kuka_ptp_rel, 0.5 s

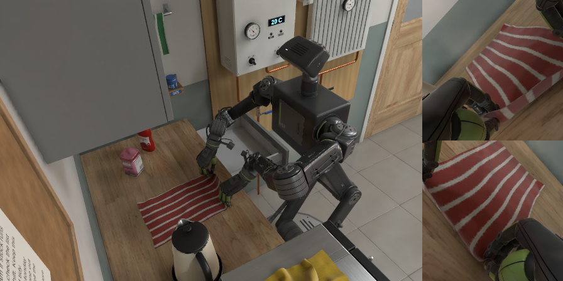R joints 36 35 -40 124 37 -99 42, 419 -142 943, -15 -3 -99, 96 21 -16, 0, tips 15 45 122, 22 57 125, 4 56 124, -13 52 122, -27 54 109. L joints 98 22 -122 126 30 -77 112, 430 40 943, 18 2 -98, -97 16 -18, 0, tips 15 -49 121, 24 -53 126, 5 -53 124, -13 -47 122, -27 -50 109. Torso joints 468. Base. Camera 798 879 2002, -28 -73 -62, -90 43 -9

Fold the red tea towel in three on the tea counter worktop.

R: PTP_REL {A1 -0.60, A2 0.18, A3 -0.11, A4 0.45, A5 0.06, A6 -0.17, A7 0.33}
L: PTP_REL {A1 -0.47, A2 -0.03, A3 0.06, A4 0.32, A5 0.16, A6 -0.19, A7 0.20}
